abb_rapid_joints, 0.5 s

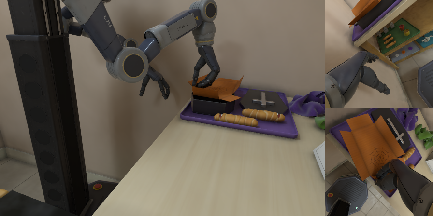R joints -33 37 -12 77 2 -107 40, 404 85 879, -49 -3 -87, 87 6 -49, 0, tips 15 41 124, 21 53 125, 4 52 125, -12 50 120, -28 51 109. L joints 0 -54 19 119 40 -35 -39, 209 260 762, 0 0 -100, -100 9 0, 96, tips 15 12 123, 21 -106 124, 4 -106 125, -13 -107 122, -28 -104 102. Torso joints 609. Base. Camera 423 -705 1102, -16 91 -38, 98 18 2
T_ROB_R: MoveAbsJ [-33.2,37.1,-11.6,77.1,2.1,-107.4,39.7], vmax, fine, tool0;
T_ROB_R: g_MoveTo 0.0;
T_ROB_R: Set_thumb [15.4,40.7,123.7];
T_ROB_R: Set_index [20.6,52.9,125.1];
T_ROB_R: Set_middle [4.4,52.3,124.7];
T_ROB_R: Set_ring [-12.2,49.7,120.3];
T_ROB_R: Set_little [-27.8,51.2,109.0];
T_ROB_L: MoveAbsJ [0.3,-54.3,18.6,118.9,40.4,-34.7,-38.8], vmax, fine, tool0;
T_ROB_L: g_MoveTo 96.0;
T_ROB_L: Set_thumb [15.0,12.0,123.1];
T_ROB_L: Set_index [21.1,-105.7,124.2];
T_ROB_L: Set_middle [4.0,-106.2,125.3];
T_ROB_L: Set_ring [-12.6,-106.9,121.5];
T_ROB_L: Set_little [-28.2,-104.4,102.2];
Set_torso [608.9];
Set_base [0.0,0.0,0.0];

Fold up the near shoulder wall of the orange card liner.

T_ROB_R: MoveAbsJ [-32.4,43.0,-7.8,64.5,8.3,-110.1,37.1], vmax, fine, tool0;
T_ROB_R: Set_thumb [16.6,58.5,116.6];
T_ROB_R: Set_index [20.0,42.8,121.1];
T_ROB_R: Set_middle [4.6,48.8,123.2];
T_ROB_R: Set_ring [-12.1,48.6,120.2];
T_ROB_L: MoveAbsJ [0.2,-54.5,18.6,119.0,40.5,-34.6,-38.8], vmax, fine, tool0;
Set_base [0.2,-0.1,0.0];
